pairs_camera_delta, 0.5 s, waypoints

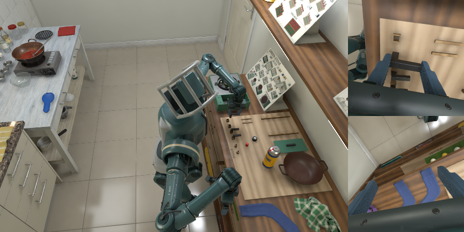R 226 374 1122, 1 66 75, 16 -74 65, 110. L 411 -16 1705, 2 66 75, 100 -1 -1, 52. Base. Camera 1390, -1 -66 -75

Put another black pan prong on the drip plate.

R: position x=+0 y=+0 z=+0 | L: position x=-2 y=-162 z=+46 rotation rx=-0.2 ry=+21.2 rz=+23.3 grip=-8 | base forward=+0 left=+0 turn_left=+0.0
